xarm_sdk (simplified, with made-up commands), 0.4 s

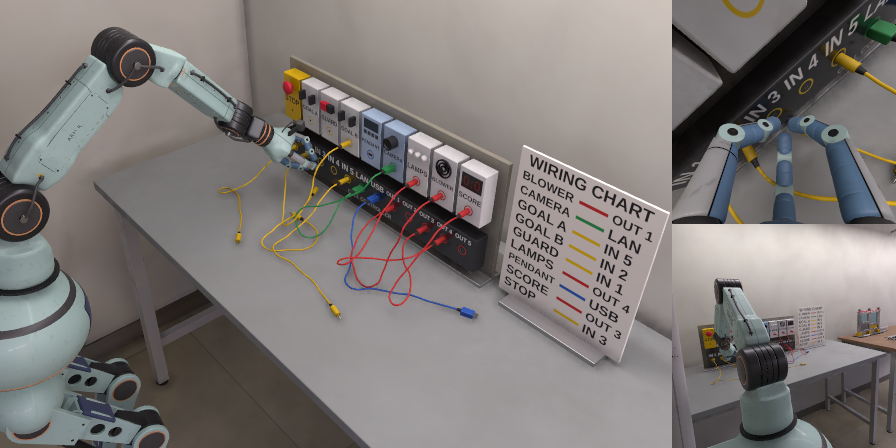R 698 32 85, 73 -19 -65, -66 -41 -62, 11, tips 0 -13 146, 11 7 147, -12 8 147. Base. Camera -138 -1333 1044, 45 67 -59, 83 -56 -1
arm.set_servo_cartesian([698.3, 32.1, 85.4, -136.3, -25.5, -80.5])
arm.set_gripper_position(65)
arm.move_thumb(0.0, -13.0, 146.5)
arm.move_index(11.1, 7.5, 146.6)
arm.move_middle(-11.7, 7.6, 146.8)
base.move(0.0, 0.0, 0.0)

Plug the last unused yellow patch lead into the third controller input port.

arm.set_servo_cartesian([693.9, 31.3, 84.2, -135.9, -25.1, -80.1])
arm.set_gripper_position(69)
arm.move_thumb(0.0, -14.1, 146.5)
arm.move_index(12.3, 6.7, 147.0)
arm.move_middle(-12.7, 6.7, 146.8)
